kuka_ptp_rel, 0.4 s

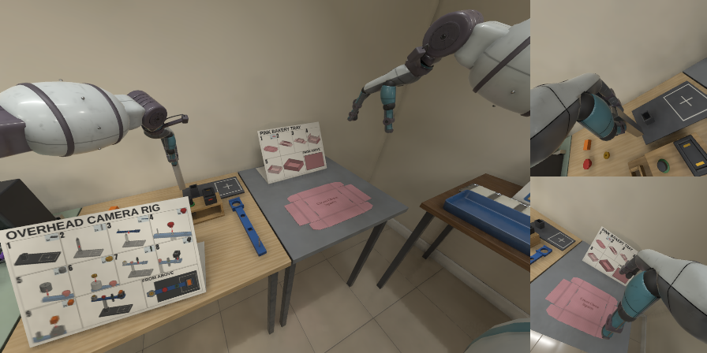R joints 34 95 15 101 91 -75 13, 620 -607 1245, 0 0 -100, 100 0 0, 119, tips 21 -13 152, 30 130 154, 6 130 155. L joints 128 20 -105 69 74 -61 56, 967 32 1074, -1 0 -100, -100 -1 1, 19, tips 21 -38 153, 30 -77 154, 6 -77 154. Torso joints 448. Base. Head -25 33. Camera 213 -37 1424, 76 -35 -55, -42 -91 0

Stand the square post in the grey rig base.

R: PTP_REL {A1 0.02, A2 -0.01, A3 -0.01, A4 0.11, A5 -0.06, A6 -0.04, A7 0.09}
L: PTP_REL {A1 -3.64, A2 -8.78, A3 0.86, A4 -15.37, A5 2.15, A6 2.19, A7 -6.07}
L: GRIP(4.3)
